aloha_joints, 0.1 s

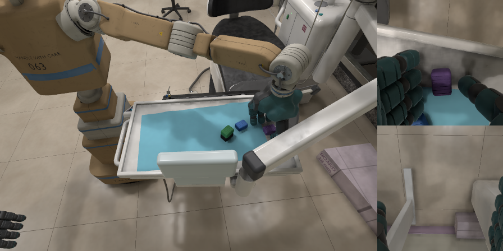R joints 51 14 61 16 -107 -82, 661 -241 724, 0 0 -100, 0 100 0, 156, tips 0 -96 181, 43 93 184, 14 93 184, -14 93 184, -43 93 184. L joints 48 71 29 -135 98 -38, 455 804 863, -1 6 -100, 100 8 0, 53, tips 0 41 180, 43 -38 184, 14 -38 184, -14 -38 184, -43 -38 184. Torso joints 387. Camera 829 544 1450, -59 -3 -81, 9 99 -10
[0.836, 1.242, 0.512, -2.351, 1.711, -0.671, 0.34, 0.000, 0.041, 0.180, 0.043, -0.038, 0.184, 0.014, -0.038, 0.184, -0.014, -0.038, 0.184, -0.043, -0.038, 0.184, 0.898, 0.251, 1.069, 0.279, -1.872, -1.428, 1.00, 0.000, -0.096, 0.181, 0.043, 0.093, 0.184, 0.014, 0.093, 0.184, -0.014, 0.093, 0.184, -0.043, 0.093, 0.184, 0.387]

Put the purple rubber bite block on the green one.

[0.836, 1.239, 0.505, -2.351, 1.700, -0.675, 0.30, 0.000, 0.038, 0.180, 0.043, -0.037, 0.184, 0.014, -0.037, 0.184, -0.014, -0.037, 0.184, -0.043, -0.037, 0.184, 0.899, 0.252, 1.067, 0.280, -1.872, -1.428, 1.00, 0.000, -0.096, 0.181, 0.043, 0.093, 0.184, 0.014, 0.093, 0.184, -0.014, 0.093, 0.184, -0.043, 0.093, 0.184, 0.387]
